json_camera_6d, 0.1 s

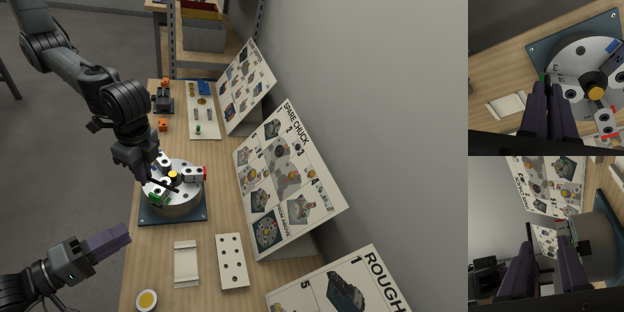R -243 173 522, 76 -38 53, -15 70 70, 28. L -223 48 587, -11 71 70, 39 -61 69, 7. Base. Camera 663, 15 -70 -70
{"right": {"position": [-0.243, 0.173, 0.522], "rotation": [0.636, 0.611, -0.470, -0.148, 0.695, 0.704], "gripper": 0.028}, "left": {"position": [-0.223, 0.048, 0.587], "rotation": [-0.916, -0.347, 0.203, 0.385, -0.614, 0.689], "gripper": 0.007}, "base": [0.000, 0.000, 0.000]}

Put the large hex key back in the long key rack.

{"right": {"position": [-0.246, 0.169, 0.525], "rotation": [0.636, 0.612, -0.470, -0.148, 0.695, 0.703], "gripper": 0.028}, "left": {"position": [-0.236, 0.083, 0.573], "rotation": [-0.742, -0.520, 0.423, 0.660, -0.459, 0.595], "gripper": 0.000}, "base": [0.000, 0.000, 0.000]}
